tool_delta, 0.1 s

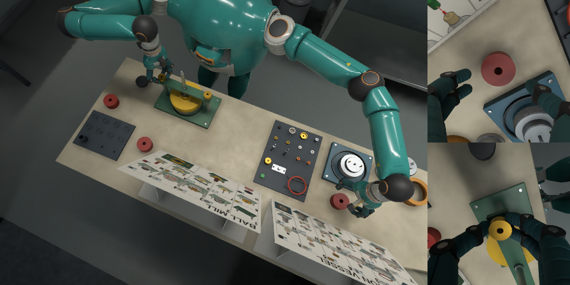R -198 777 543, -1 100 0, 67 1 75, 19, tips 0 -19 145, 12 16 146, -12 19 146. L 466 852 101, 0 100 0, -51 0 86, 73, tips 0 45 145, 12 -45 146, -12 -45 146. Base. Camera 917, 0 94 34, 100 0 0

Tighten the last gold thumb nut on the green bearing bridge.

R500500500500499533485t500514494i500490497m500490497 L500500500500500500501t500500500i500500500m500500500 B500500500
